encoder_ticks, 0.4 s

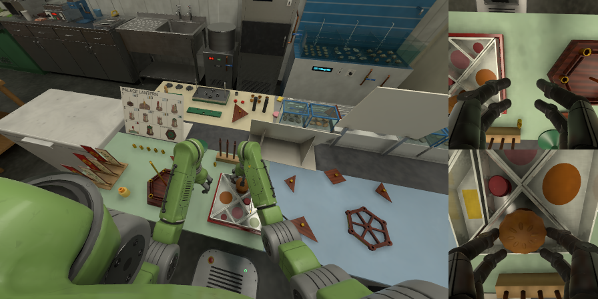R joints -27 10 24 72 131 133 68, 486 12 913, 0 0 -100, -1 100 0, 67, tips 19 -42 147, 18 41 147, -18 34 146, -18 -35 146. L joints 0 -39 66 91 106 163 16, 370 199 999, 0 0 -100, 0 100 0, 38, tips 18 27 147, 18 -27 147, -18 -27 146, -18 26 146. Torso joints 818. Base. Camera 105 19 1657, 59 14 -79, 24 -97 0
1736,2158,2319,2868,3533,3566,2817,67,19,-42,147,18,41,147,-18,34,146,-18,-35,146,2050,1600,2801,3085,3258,3906,2233,38,18,27,147,18,-27,147,-18,-27,146,-18,26,146,818,0,0,2048

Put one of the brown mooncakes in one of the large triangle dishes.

1735,2167,2290,2861,3564,3519,2849,52,19,-39,147,18,36,147,-18,35,146,-18,-35,146,2050,1600,2801,3085,3258,3906,2233,37,19,27,147,18,-27,147,-18,-27,146,-18,27,146,818,0,0,2048
